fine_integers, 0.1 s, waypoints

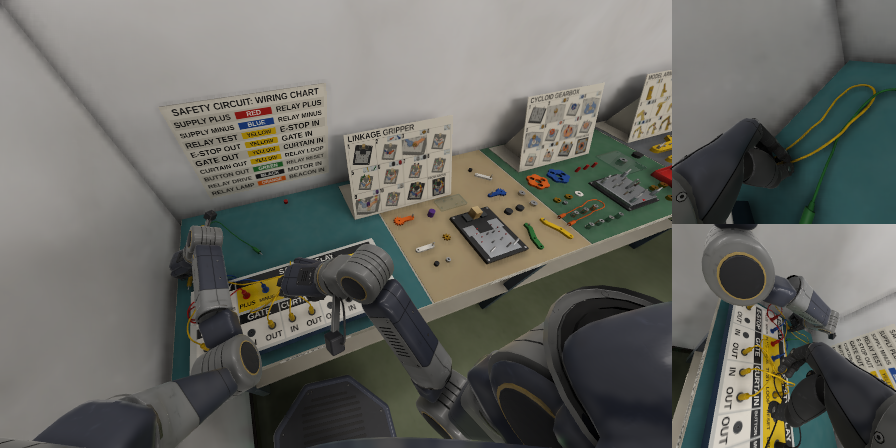R 334 13 177, 21 -4 -98, 36 93 4, 43, tips 15 18 125, 24 76 125, 7 76 125, -10 40 66, -21 39 60. L 551 344 15, 9 0 -100, -16 -99 -1, 0, tips 15 -39 124, 16 -55 126, 6 -43 70, -10 -40 61, -21 -39 55. Base. Head -11 52. Camera 106 -14 708, 61 -12 -78, -19 -98 0
33431,1284,17729,5479,28713,-11,4345,1486,1769,12458,2389,7626,12534,652,7603,12521,-1014,4039,6613,-2123,3929,5962,55124,34364,1450,-31237,2505,-1415,0,1474,-3947,12437,1603,-5451,12637,615,-4324,6967,-959,-4000,6147,-2058,-3918,5534,0,0,0,-1920,8990

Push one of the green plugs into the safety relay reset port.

33500,1350,17758,5487,28781,-80,4344,1499,1746,12460,2410,7664,12523,648,7607,12517,-1017,4041,6629,-2091,3933,5963,55067,34150,1372,-31285,2515,-1322,0,1565,-4977,12085,1774,-4067,12189,614,-4321,6723,-962,-4002,5902,-2028,-3916,5372,-17,11,-7,-1904,8981
